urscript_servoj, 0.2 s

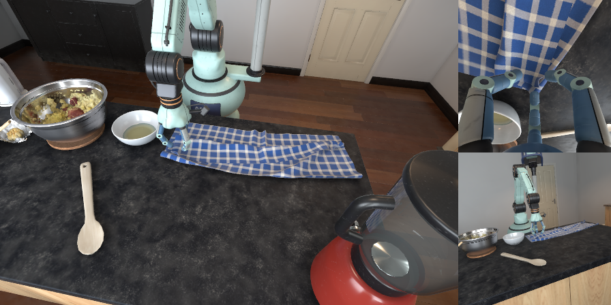R joints -1 21 111 0 42 10, 443 11 59, 0 1 -100, 99 -17 0, 41, tips 0 -31 147, 24 14 147, -24 14 147. Torso joints 292. Camera 944 243 570, -69 -9 -72, -17 99 3
servoj([-0.0199, 0.3603, 1.9391, 0.0080, 0.7254, 0.1831])
rq_move(181)
set_thumb([0.000, -0.031, 0.147])
set_index([0.024, 0.014, 0.147])
set_middle([-0.024, 0.014, 0.147])
set_torso([0.292])

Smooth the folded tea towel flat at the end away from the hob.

servoj([-0.0051, 0.3688, 1.9314, 0.0008, 0.7231, 0.1750])
rq_move(211)
set_thumb([0.000, -0.029, 0.146])
set_index([0.021, 0.012, 0.146])
set_middle([-0.021, 0.013, 0.146])
